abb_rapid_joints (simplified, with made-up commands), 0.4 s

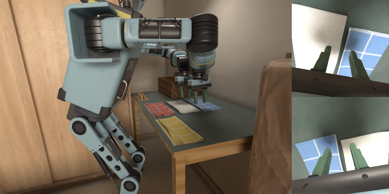R joints 113 4 -108 89 -96 74 -23, 457 35 833, 6 -5 -100, -94 -34 -4, 41. L joints 107 49 -104 124 72 -73 8, 400 189 833, 6 -5 -100, 94 34 4, 41. Torso joints 424. Base. Camera 270 -787 1073, -12 96 -24, 99 11 -6
T_ROB_R: MoveAbsJ [112.8,3.5,-107.8,88.6,-95.6,74.5,-23.3], v10, fine, tool0;
T_ROB_R: g_MoveTo 41.3;
T_ROB_L: MoveAbsJ [107.1,49.1,-103.6,124.2,71.8,-73.3,8.1], v10, fine, tool0;
T_ROB_L: g_MoveTo 40.7;
Set_torso [423.7];
Set_base [0.0,0.0,0.0];

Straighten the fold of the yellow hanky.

T_ROB_R: MoveAbsJ [113.5,5.0,-106.4,89.1,-92.5,76.0,-25.4], v40, fine, tool0;
T_ROB_L: MoveAbsJ [108.2,47.9,-102.2,123.4,76.5,-75.2,7.4], v40, fine, tool0;
Set_base [0.0,0.1,0.0];
